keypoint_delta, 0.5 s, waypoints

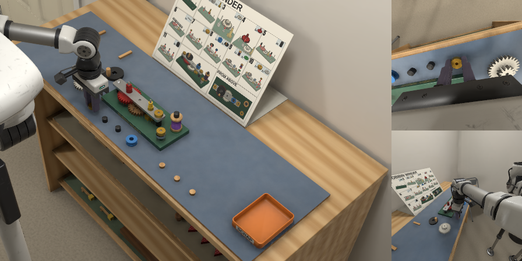R -238 1206 1249, 0 100 0, -68 0 73, 22. Base. Camera 1235, 4 72 69, 100 -5 0

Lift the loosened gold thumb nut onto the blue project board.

R500506500510500490490500510 B499500500
